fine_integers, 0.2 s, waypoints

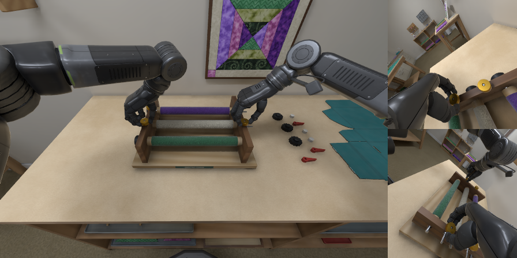R 525 -176 130, 0 0 -100, -2 100 0, 20, tips 15 30 124, 24 65 125, 6 66 125, -10 43 56, -22 42 51. L 526 165 130, 0 1 -100, 14 -99 -1, 20, tips 15 -29 124, 23 -65 125, 6 -64 125, -10 -42 56, -22 -42 51. Base. Head 0 36. Camera 153 -1 461, 71 0 -70, 0 -100 0
52459,-17580,13007,367,-31377,60,1997,1542,3048,12378,2445,6491,12500,602,6598,12475,-991,4312,5567,-2182,4216,5062,52644,16548,12953,-31281,-2225,33,2028,1509,-2917,12367,2348,-6472,12494,580,-6418,12464,-1007,-4228,5605,-2208,-4198,5075,0,0,0,-13,6343

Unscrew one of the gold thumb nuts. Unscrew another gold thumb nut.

52596,-17511,12972,554,-31358,18,2351,1538,2741,12409,2456,6638,12532,620,6722,12500,-1022,4251,5593,-2090,4080,5166,52787,16593,13071,-31308,-2280,42,2296,1432,-2737,12380,2344,-6580,12499,586,-6557,12476,-1002,-4165,5604,-2176,-4198,5062,12,-3,-4,-15,6342
